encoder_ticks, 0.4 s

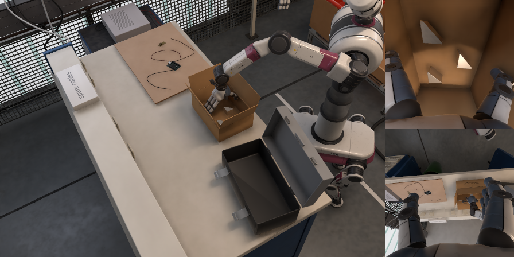R joints 146 45 65 106 -53 -79 -80, 460 -170 1335, 22 22 -95, -71 71 0, 126, tips 0 -75 145, 23 74 147, 0 74 147, -23 74 147. L joints 108 -11 -26 64 37 -52 22, 636 271 960, 0 -1 -100, -71 -70 0, 126, tips 0 89 132, 23 -97 134, 0 -97 134, -23 -97 134. Torso joints 305. Camera 310 1576 2525, 22 -57 -79, -96 -28 -7
3708,2559,2790,3252,1449,1149,1138,126,0,-75,145,23,74,147,0,74,147,-23,74,147,3278,1920,1750,2775,2470,1451,2298,126,0,89,132,23,-97,134,0,-97,134,-23,-97,134,305

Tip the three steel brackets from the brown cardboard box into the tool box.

3709,2560,2790,3254,1449,1149,1139,126,0,-75,145,23,74,147,0,74,147,-23,74,147,3385,1974,1774,2846,2480,1458,2225,126,0,124,94,23,-115,112,0,-115,111,-23,-111,116,305
